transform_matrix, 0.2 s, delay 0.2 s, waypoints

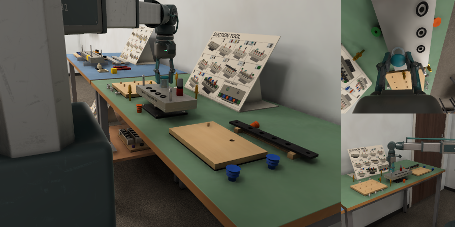R 554 -534 900, 0 0 -100, 12 99 0, 37. Base. Camera -391 -135 1109, 86 -39 -32, -41 -91 2
matrix: -0.992 0.123 0.000 0.554 0.123 0.992 0.001 -0.534 0.000 0.001 -1.000 0.900; gripper: 0.037
base: 0.000 0.000 0.000

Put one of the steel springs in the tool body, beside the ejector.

matrix: -0.992 0.128 0.000 0.554 0.128 0.992 0.000 -0.534 0.000 0.000 -1.000 0.904; gripper: 0.043
